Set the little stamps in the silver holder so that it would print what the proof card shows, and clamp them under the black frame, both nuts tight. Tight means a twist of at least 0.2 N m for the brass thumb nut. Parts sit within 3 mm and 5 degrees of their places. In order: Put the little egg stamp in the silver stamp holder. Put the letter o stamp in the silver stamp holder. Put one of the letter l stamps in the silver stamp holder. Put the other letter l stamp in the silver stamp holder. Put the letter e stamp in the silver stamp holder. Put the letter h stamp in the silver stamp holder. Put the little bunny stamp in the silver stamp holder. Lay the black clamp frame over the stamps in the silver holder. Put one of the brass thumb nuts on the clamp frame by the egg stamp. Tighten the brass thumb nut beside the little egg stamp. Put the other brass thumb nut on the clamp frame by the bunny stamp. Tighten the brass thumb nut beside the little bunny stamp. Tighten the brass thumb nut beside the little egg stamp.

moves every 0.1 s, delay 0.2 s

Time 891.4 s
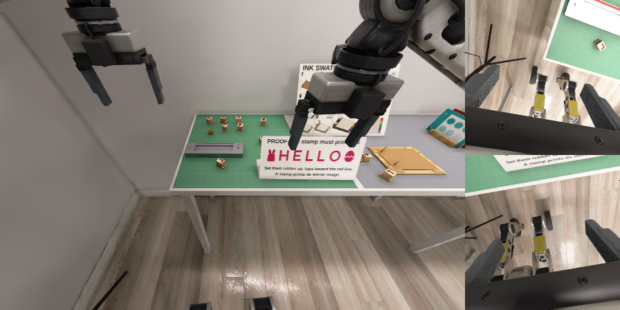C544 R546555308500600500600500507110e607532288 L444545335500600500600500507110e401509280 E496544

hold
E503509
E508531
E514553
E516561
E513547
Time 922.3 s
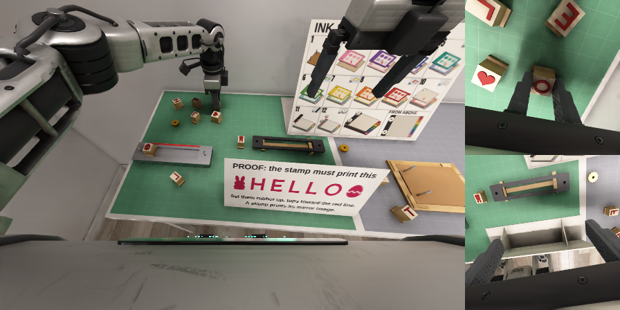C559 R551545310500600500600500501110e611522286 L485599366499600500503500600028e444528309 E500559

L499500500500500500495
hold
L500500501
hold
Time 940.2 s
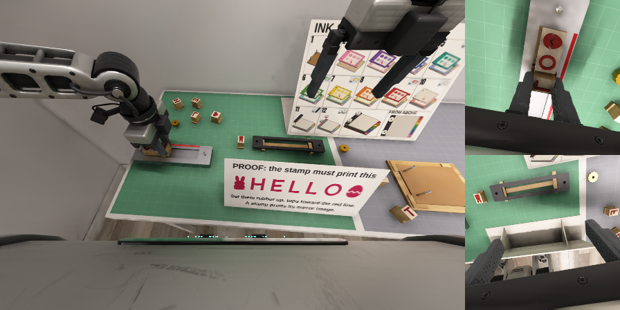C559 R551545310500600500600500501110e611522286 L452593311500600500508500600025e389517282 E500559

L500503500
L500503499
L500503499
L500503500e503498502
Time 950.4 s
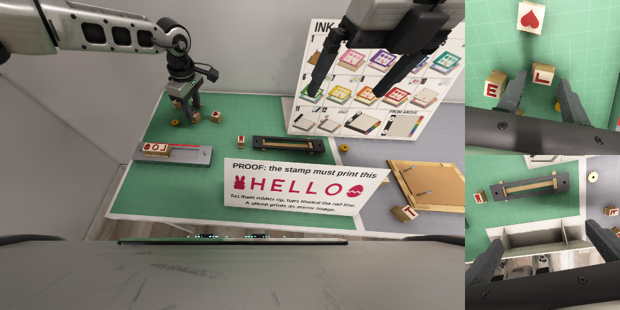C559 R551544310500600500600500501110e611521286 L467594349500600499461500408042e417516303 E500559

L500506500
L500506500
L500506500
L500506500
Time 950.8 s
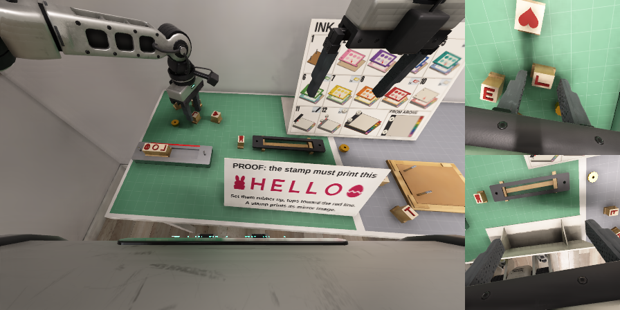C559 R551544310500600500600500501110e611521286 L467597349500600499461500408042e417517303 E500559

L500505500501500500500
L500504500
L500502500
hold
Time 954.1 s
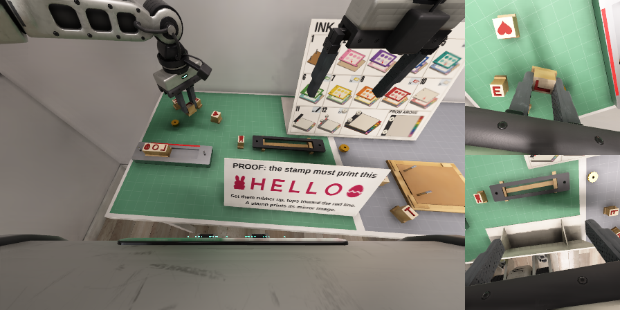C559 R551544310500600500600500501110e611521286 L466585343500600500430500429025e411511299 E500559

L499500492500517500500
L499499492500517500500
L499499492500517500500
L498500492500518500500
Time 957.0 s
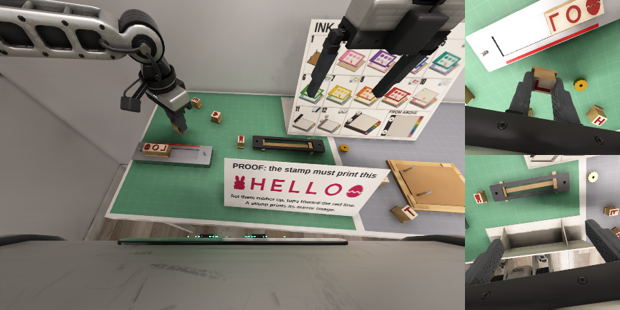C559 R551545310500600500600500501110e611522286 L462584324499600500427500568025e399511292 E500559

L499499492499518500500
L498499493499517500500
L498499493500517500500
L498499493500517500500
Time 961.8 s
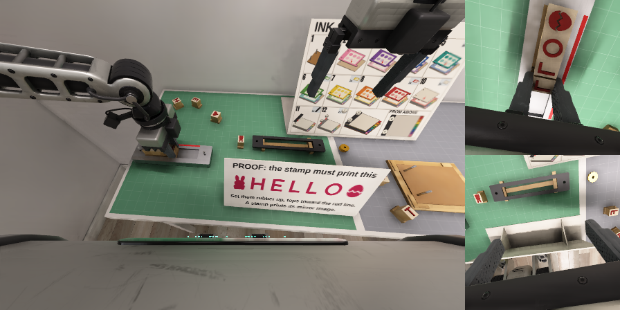C559 R551544310500600500600500501110e611521286 L457595311500600500507500600025e392518286 E500559

hold
L498500500
hold
hold
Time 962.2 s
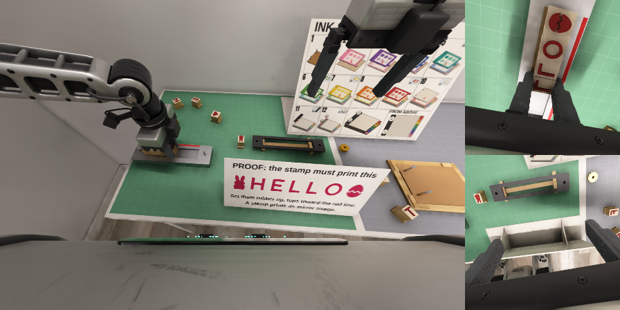C559 R551544310500600500600500501110e611521286 L456595311500600500506500600025e392518286 E500559

L500500500500500500515
hold
hold
L500500500
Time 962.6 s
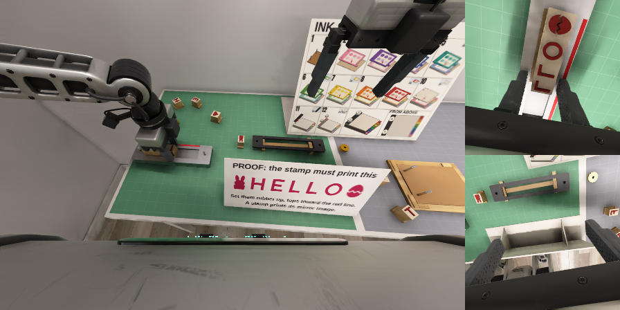C559 R551544310500600500600500501110e611521286 L456595311500600500506500600040e392518286 E500559

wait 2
L500499500
L500496500
L500491500
L500487501501500500503
L500484503500498500500
L500483507500496500505
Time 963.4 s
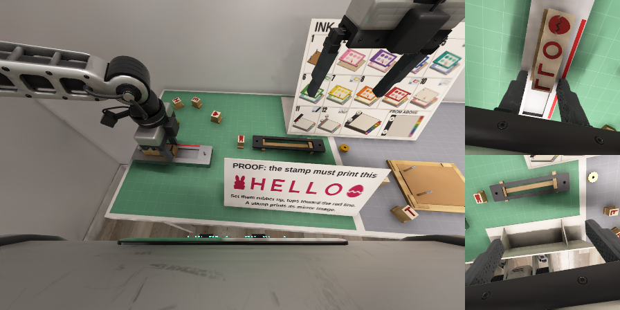C559 R551544310500600500600500501110e611521286 L456593311500600500506500600040e392516285 E500559

L503485517500491500500
L506488525500485500500e512490510
L506493529500482500500e514493512
L505497531500482500500
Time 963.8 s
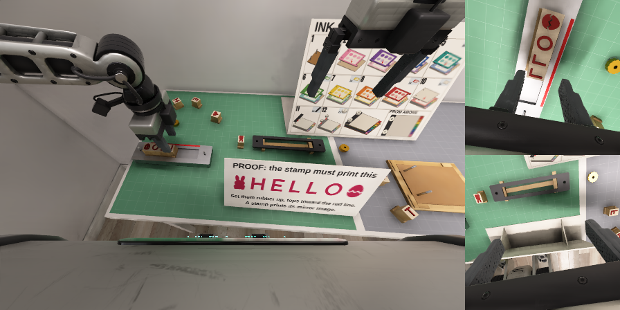C559 R551544310500600500600500501110e611521286 L457586316500600500496500600046e394513287 E500559

L504501531500483500500
L504502532500483500500
L505502531500482500500
L506501531501482500500
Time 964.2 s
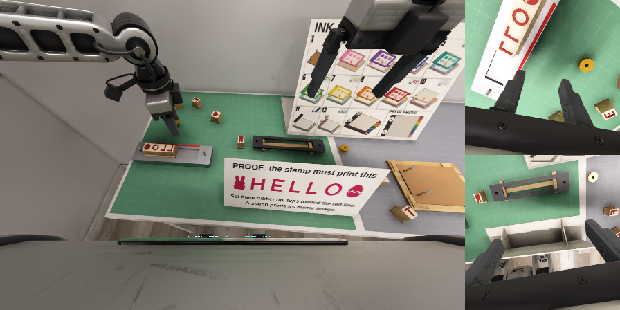C559 R551544310500600500600500501110e611521286 L459585329500600500470500595046e400513293 E500559

L507501531501483500500
L507501532501483500500
L506500532501482500500
L505500532500482500500
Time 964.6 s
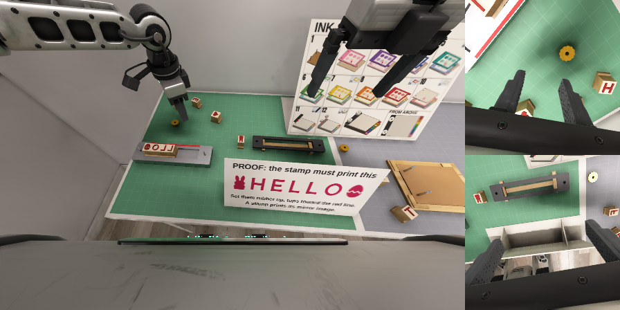C559 R551544310500600500600500501110e611521286 L461586342500600500446500584046e408515298 E500559

L505501532500483500500
L505502532501483500500
L504503529501484500500
L504505525501485500500
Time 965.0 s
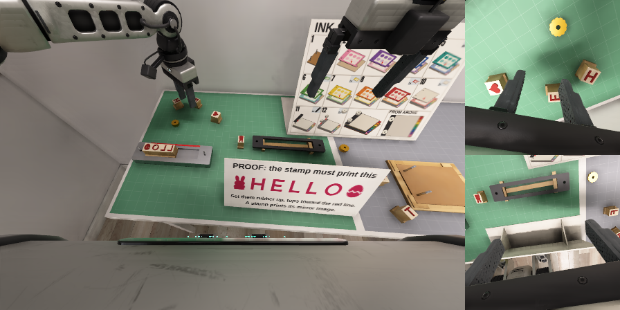C559 R551544310500600500600500501110e611521286 L463586356500600500426500567046e419517304 E500559

L503508518501488500500
L502511512501492500500
L500509507500495500500
L500506504500497500500
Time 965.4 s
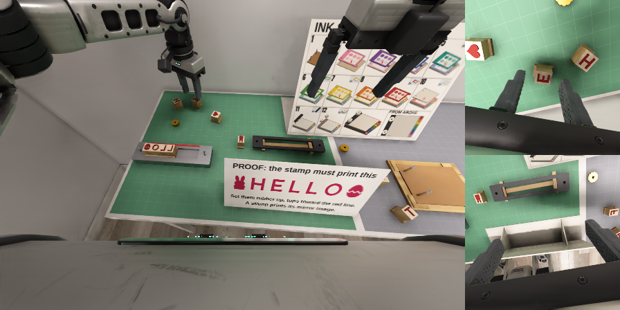C559 R551544310500600500600500501110e611521286 L465589366500600500414500551046e427521306 E500559

L500502502
L500501501
hold
hold
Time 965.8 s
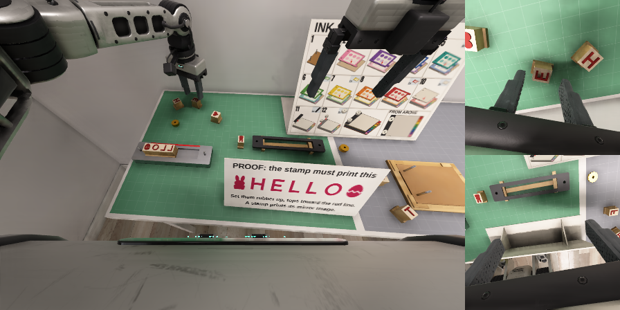C558 R551544310500600500600500501110e611521286 L465591367500600501412500547046e428522307 E500559

L500501500500500500500
hold
L500502499501500499500
L501503499502500498500
L500504500504500498500
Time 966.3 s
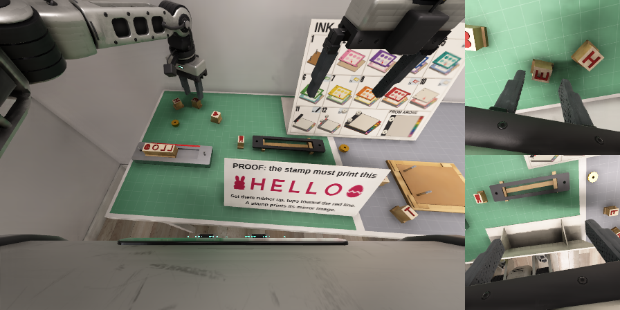C559 R551544310500600500600500501110e611521286 L465591367500600501412499547046e427522307 E500559

L500504500504500497497
L500503499504500497500
L501502499503499498500
L501502500502499499500e496497498
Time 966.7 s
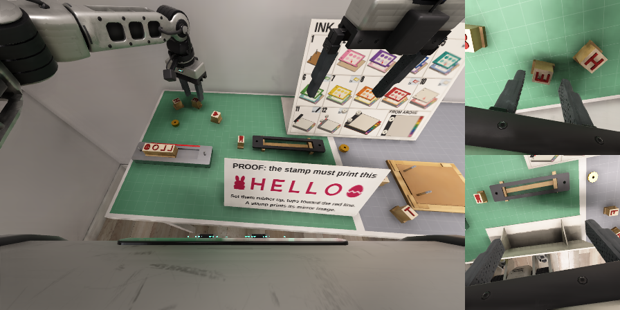C559 R551544310500600500600500501110e611521286 L465593367504600507412500547043e423522305 E500559

L501501500502500499500e497497499
L500501500e498498499
hold
hold
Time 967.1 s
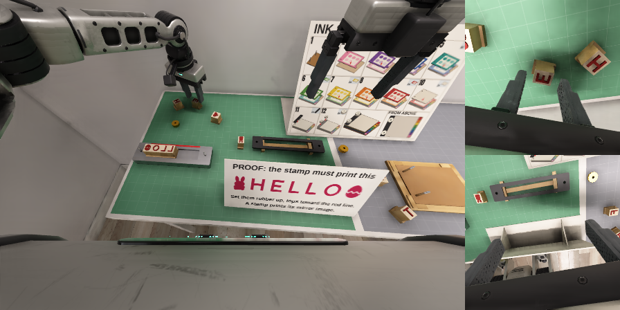C559 R551545310500600500600500501110e611522286 L465594367505599510412500547043e421522305 E500559

hold
hold
L500501500
L500503500
L500505500
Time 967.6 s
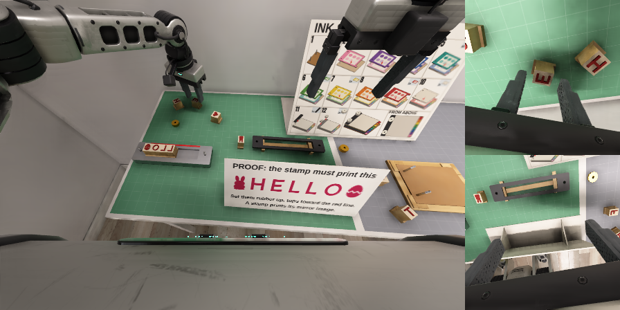C559 R551545310500600500600500501110e611522286 L465594367505599510412500547043e421522305 E500559

L500506500
L500506500500500500497
L500505500
L500505501
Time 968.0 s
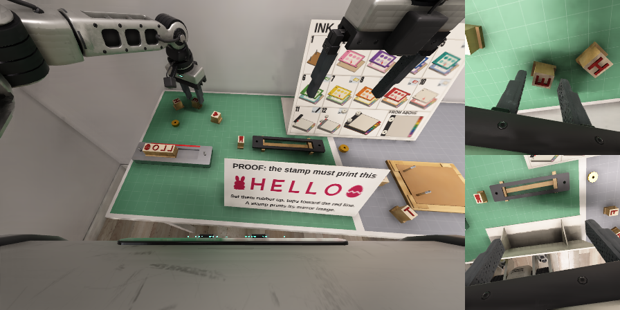C559 R551545310500600500600500501110e611522286 L465596367505599510412500547041e422523305 E500559

L501506501
L501505500500501500500
L500504501
hold
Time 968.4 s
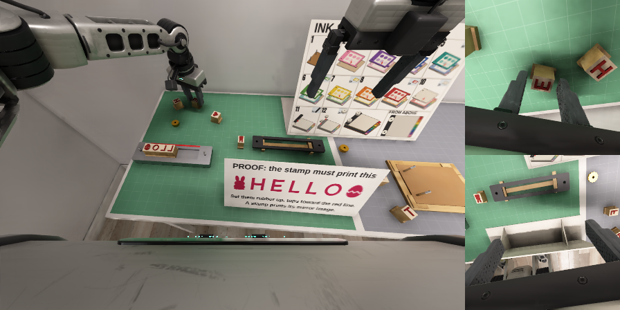C559 R551545310500600500600500501110e611522286 L466598367506599510412500547040e422524305 E500559

hold
L500500500500500500495
hold
L500500500500500500495
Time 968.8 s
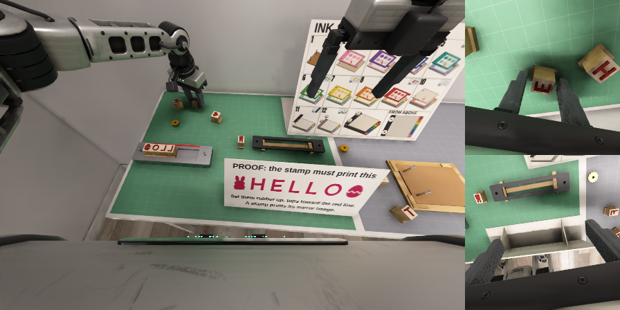C559 R551545310500600500600500501110e611522286 L466599368506599510412500548037e423525305 E500559

hold
L500500500500500500495
hold
L500500500500500500495
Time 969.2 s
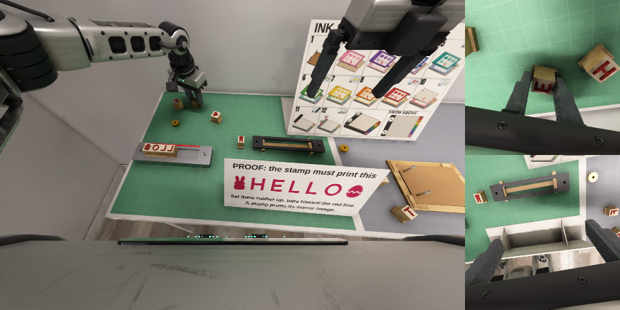C559 R551545310500600500600500501110e611522286 L466599368506599510412500548026e423525305 E500559

hold
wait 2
L500498500
L500495500
L500489500
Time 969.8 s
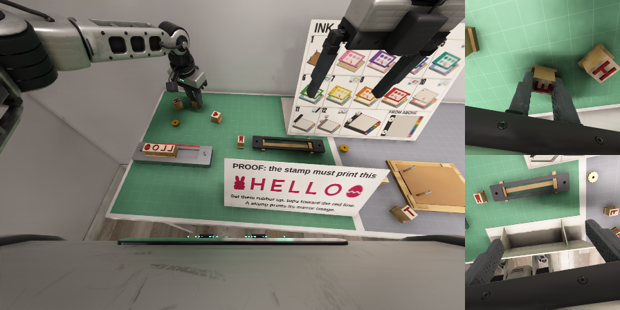C559 R551545310500600500600500501110e611522286 L466599368506599510412500548025e423525305 E500559

L500484500
L500480498500501500500
L501478494500504500500
L501478487500510500500
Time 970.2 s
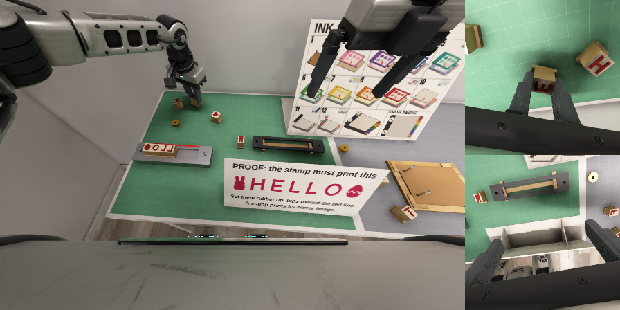C559 R551545310500600500600500501110e611522286 L465594368506599510412500548025e421521305 E500559

L500482478500515500500
L499489472500517499500
L498495470500518499500
L498499469499518500500
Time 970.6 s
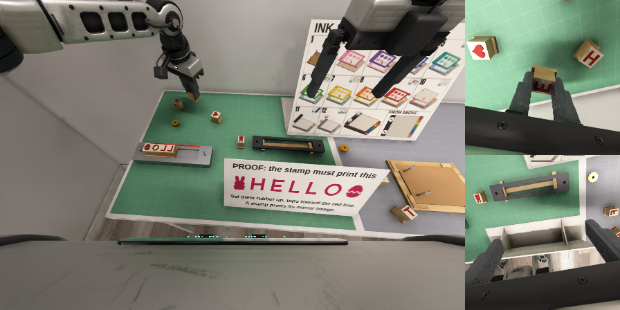C559 R551545310500600500600500501110e611522286 L466585361507599510421500562025e414516301 E500559

L499500468499518500500
L499499468500518500500
L499499468500517500500
L499499468499517500500e485496489
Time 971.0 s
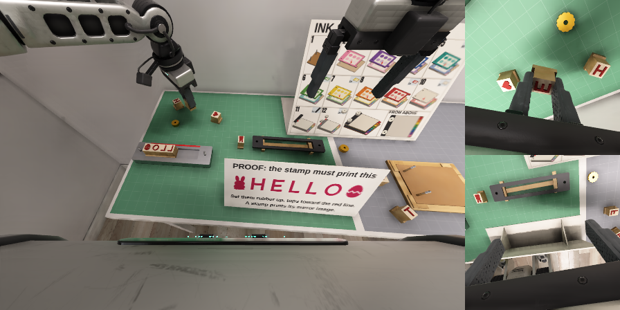C559 R551545310500600500600500501110e611522286 L465585347510599507441500580025e405516296 E500559

L498499468499518500500e486496489
L498499468500518500500e488497490
L499500468500518501500
L498500469499518500500
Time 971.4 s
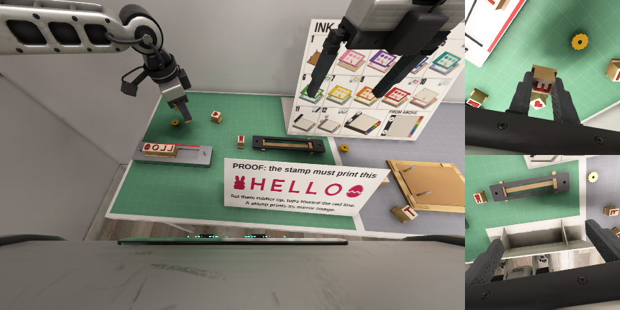C559 R551545310500600500600500501110e611521286 L465584333512599505464500593025e399514291 E500559

L497499469499517500500
L497499468500517500500
L498501469500517500500
L497507476499513500500
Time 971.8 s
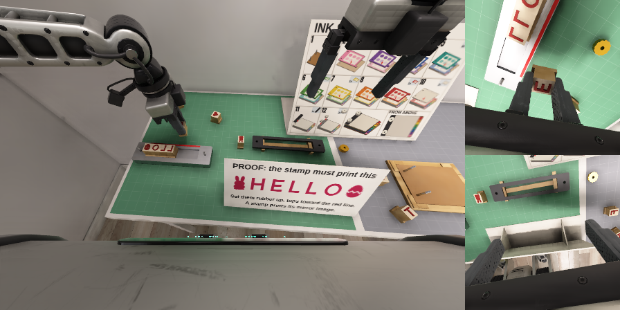C559 R551545310500600500600500501110e611522286 L464584320512599502490500599025e393514287 E500559

L496513483499507500500
L496515492500503500500
L497515498
L498512500
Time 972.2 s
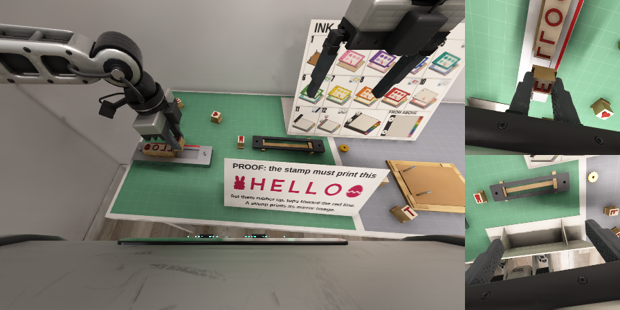C559 R551545310500600500600500501110e611522286 L463587310512599499506500600025e391517284 E500559

L499508500
L499504501
L499502501
hold
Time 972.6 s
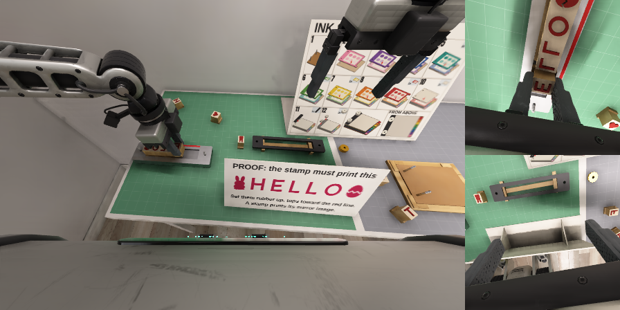C559 R551545310500600500600500501110e611522286 L462592310512599499506500600025e391519284 E500559

hold
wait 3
L500501499
L501502499
hold
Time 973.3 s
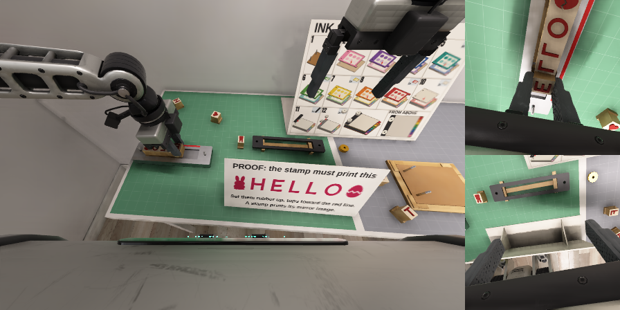C559 R551545310500600500600500501110e611522286 L462592310512599500506500600025e390519284 E500559

L501502500
L500503500499501500500
L500503500
L500503500500500500500
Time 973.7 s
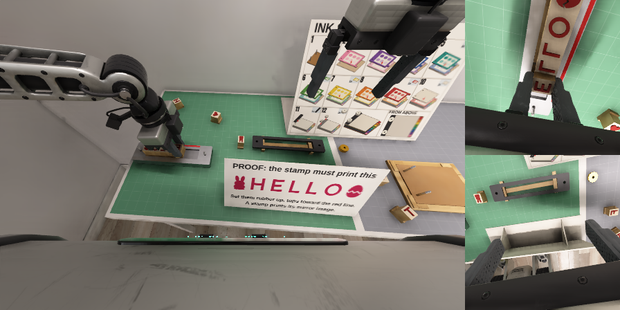C559 R551545310500600500600500501110e611522286 L462593310512599499507500600025e391519285 E500559

L500503500
L500503499e502498501
L500503500
hold
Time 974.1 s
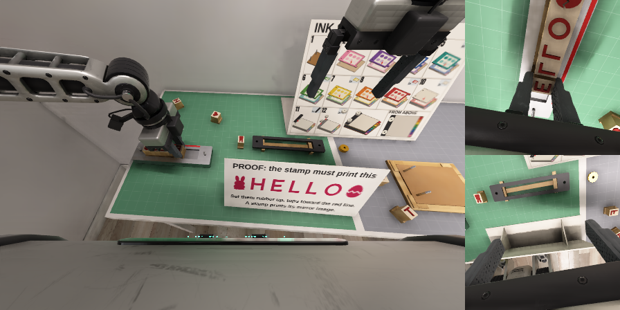C559 R551545310500600500600500501110e611522286 L462595310512599499507500600025e391519285 E500559

L499501499
hold
hold
hold
